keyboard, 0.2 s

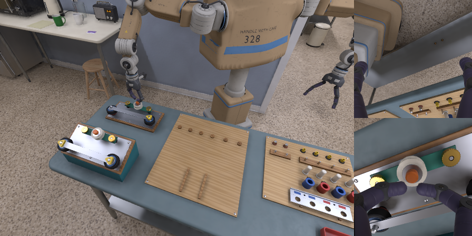R -221 683 813, 0 100 0, 73 1 -69, 11, tips 0 -16 131, 0 12 131. L 781 670 808, -19 97 -17, 66 0 -75, 126, tips 0 75 146, 0 -74 147. Base. Camera 1653, 0 71 70, 100 0 0

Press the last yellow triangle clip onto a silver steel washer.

R> r16 z26 thumb 0 -3 0 index 0 3 0
